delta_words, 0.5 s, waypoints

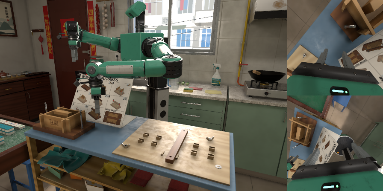R -466 104 1287, 0 100 0, -21 -1 98, 110. L -238 330 914, 0 100 0, -23 0 97, 50. Base. Camera 476, 0 27 96, 100 0 0

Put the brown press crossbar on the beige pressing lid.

R right 0 L right 194 down 44 near 55 ccw 25 open 4 B500500500
